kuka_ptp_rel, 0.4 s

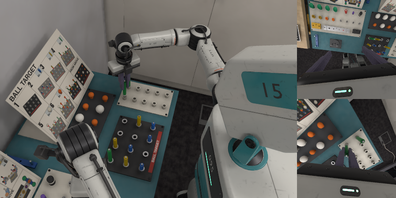R joints 71 84 -72 96 -92 90 -108, 397 -511 954, 0 0 -100, -87 -48 0, 15. L joints 121 14 -90 70 116 -107 60, 470 59 1216, 0 0 -100, 0 -100 0, 128. Torso joints 400. Camera 374 313 1949, -7 -60 -80, -100 4 6

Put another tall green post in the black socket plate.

R: PTP_REL {A1 2.42, A2 -0.43, A3 3.49, A4 10.74, A5 1.78, A6 5.89, A7 11.19}
R: GRIP(0.0)
L: PTP_REL {A1 -0.01, A2 -0.06, A3 -0.01, A4 -0.08, A5 -0.01, A6 -0.01, A7 -0.02}
